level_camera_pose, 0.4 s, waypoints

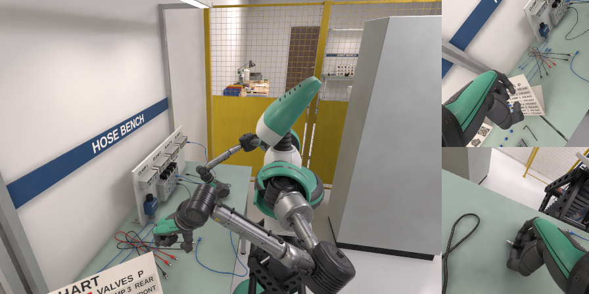R -3 891 1290, 7 98 19, 93 0 -36, 11, tips 18 29 106, 17 65 108, 6 44 75, -10 40 66, -22 39 59. L -117 506 500, 0 100 0, 81 0 -59, 10, tips 17 -29 107, 18 -65 108, 6 -44 74, -10 -40 66, -21 -39 60. Base. Camera 886, 0 40 92, 100 1 0
R499723573507598519593500464011t500500500i500500500m500500500r500500500l500500500 L471627375500600500581500441010t500500500i500500500m500500500r500500500l500500500 B500500500

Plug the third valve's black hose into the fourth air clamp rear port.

R500723572507598519594500465002t500505500i501492500 Lt500500499r499500500l500499500
